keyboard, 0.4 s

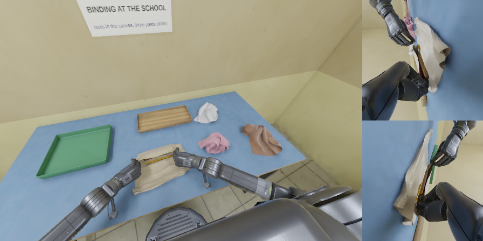R -10 632 337, -22 57 79, -97 -7 -22, 0, tips 13 41 125, 21 48 125, 4 50 125, -12 51 121, -28 53 109. L -241 632 273, -23 57 79, -94 7 -33, 0, tips 15 -42 124, 21 -50 126, 3 -47 125, -13 -47 121, -28 -49 109. Base. Camera 664, 0 72 69, 100 0 0

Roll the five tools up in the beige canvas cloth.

R> d1 f1 s1 thumb 0 0 -1 index 0 -1 0 middle 0 1 -1 L> f1 s2
